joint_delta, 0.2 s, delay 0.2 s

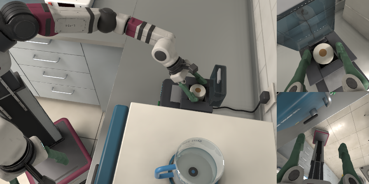R joints 108 -3 10 -156 110 -151, 517 72 355, 0 0 -100, 0 -100 0, 100. L joints 5 68 53 -101 33 -12, 465 649 123, 67 33 -67, 45 -89 1, 74. Torso joints 851. Camera 783 180 940, -46 29 -84, 57 82 -3

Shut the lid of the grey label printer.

R516501463503480491500 L475598646373490759526
